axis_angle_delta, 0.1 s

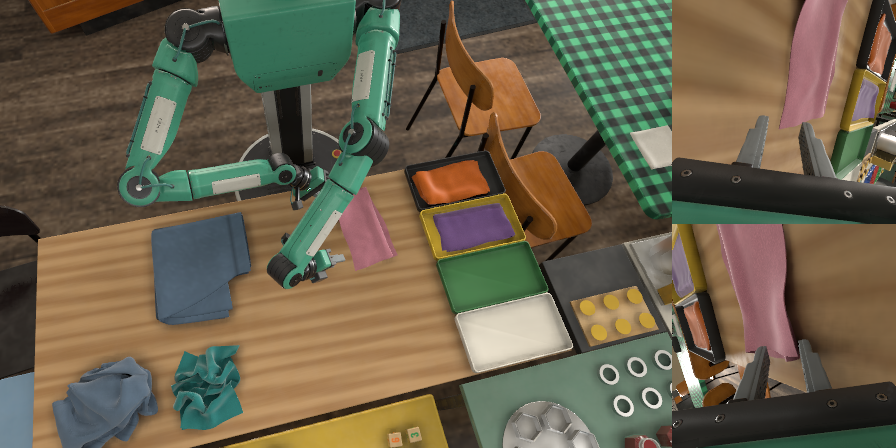R 407 50 33, 21 69 -69, 0 -71 -71, 32. L 626 1 60, -21 69 -69, 0 71 71, 34. Base. Camera 1040 -144 1293, -39 13 -91, 25 97 3

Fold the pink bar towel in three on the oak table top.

right position: 0.0 0.0 0.0; gripper: 4.2
left position: 0.0 0.0 0.0
base: 0.0 0.0 0.0
